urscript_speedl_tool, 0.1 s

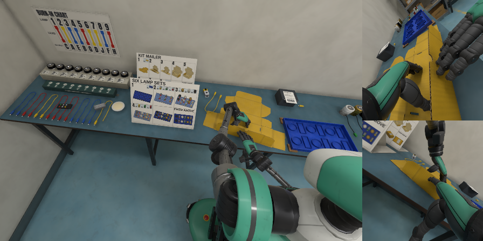R 407 932 459, -15 94 31, 1 -31 95, 96, tips 15 -37 106, 26 139 101, 6 150 106, -17 141 101, -37 121 87. L 437 931 620, 4 100 1, -100 4 -4, 96, tips 15 12 123, 21 -106 124, 4 -106 126, -13 -107 122, -28 -104 102. Base. Camera 1746, 4 82 58, 100 -5 0

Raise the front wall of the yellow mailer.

speedl(in_tool([-0.012, 0.008, 0.007, 0.00, 0.00, 0.00]), a=5) # right
rq_move(0) # right
set_thumb([0.000, 0.000, 0.000]) # right
set_index([0.000, 0.000, 0.000]) # right
set_middle([0.000, 0.000, 0.000]) # right
set_ring([0.000, 0.000, 0.000]) # right
set_little([0.000, 0.000, 0.000]) # right
speedl(in_tool([0.000, 0.000, 0.000, 0.00, 0.00, 0.00]), a=5) # left
rq_move(22) # left
set_thumb([0.000, 0.000, 0.000]) # left
set_index([0.000, 0.000, 0.000]) # left
set_middle([0.000, 0.000, 0.000]) # left
set_ring([0.000, 0.000, 0.000]) # left
set_little([0.000, 0.000, 0.000]) # left
set_base([0.000, 0.000, 0.00])
